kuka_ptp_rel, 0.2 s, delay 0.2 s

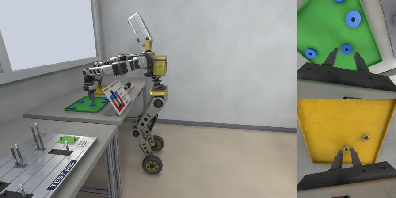R joints 86 1 -99 56 -88 81 -140, 525 16 40, 0 0 -100, -26 97 0, 26. L joints 83 74 -92 99 -93 81 -110, 415 400 49, 0 0 -100, -70 71 0, 52. Torso joints 385. Base. Camera -151 1414 449, 12 -93 -34, -99 -13 0

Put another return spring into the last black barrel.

R: PTP_REL {A1 -0.76, A2 0.13, A3 -0.39, A4 0.02, A5 -0.43, A6 -0.76, A7 0.00}
